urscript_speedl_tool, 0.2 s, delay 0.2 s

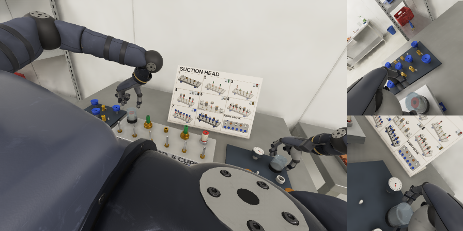R 445 437 402, 0 100 0, -19 0 98, 54, tips 15 12 125, 23 81 125, 6 81 125, -10 40 66, -22 39 60. L -154 342 583, 0 100 0, 95 0 -30, 52, tips 15 -13 124, 24 -80 125, 6 -80 125, -10 -40 66, -21 -39 60. Base. Camera 489, 5 55 83, 100 -8 0

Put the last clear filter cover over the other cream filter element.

speedl(in_tool([0.000, 0.000, 0.000, 0.00, 0.00, 0.00]), a=5) # right
rq_move(151) # right
set_thumb([0.001, 0.015, 0.000]) # right
set_index([0.000, -0.017, 0.000]) # right
set_middle([0.000, -0.018, 0.000]) # right
set_ring([0.000, 0.000, 0.000]) # right
set_little([0.000, 0.000, 0.000]) # right
speedl(in_tool([0.000, 0.000, 0.000, 0.00, 0.00, 0.00]), a=5) # left
rq_move(118) # left
set_thumb([0.000, 0.000, 0.000]) # left
set_index([0.000, 0.000, 0.000]) # left
set_middle([0.000, 0.000, 0.000]) # left
set_ring([0.000, 0.000, 0.000]) # left
set_little([0.000, 0.000, 0.000]) # left
set_base([0.000, 0.000, 0.00])
